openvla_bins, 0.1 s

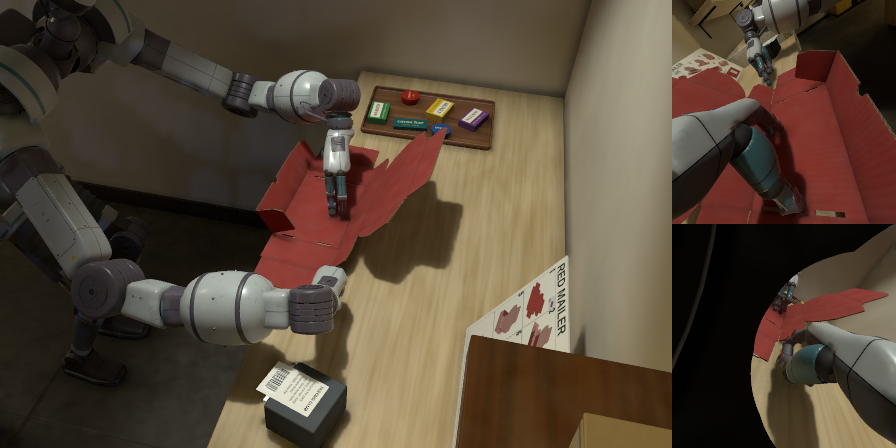R -15 183 1547, 6 55 83, 32 -80 50, 0, tips 44 96 117, 40 136 150, 8 50 80. L -5 -79 1809, 0 76 65, -7 -65 75, 118, tips 21 11 151, 30 -126 155, 6 -128 154. Base. Camera 1979, 2 -74 -67

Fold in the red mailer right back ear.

132 121 136 128 128 128 0 128 128 128 128 128 128 128 128 128 128 128 128 128 128 128 220 128 128 128 128 128 128 128 128 128 128 128 128
